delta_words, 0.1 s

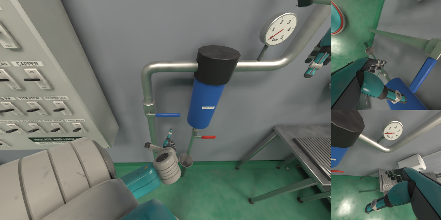R 262 92 206, 0 100 0, 70 0 72, 63, tips 10 -8 81, 14 69 82, 3 70 83, -8 70 80, -19 69 68. L 15 400 258, 21 -1 98, 11 -99 -4, 63, tips 10 8 81, 14 -69 82, 3 -69 83, -8 -70 80, -18 -67 68. Camera 1385, 0 70 71, 100 0 0

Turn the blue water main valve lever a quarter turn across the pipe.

done
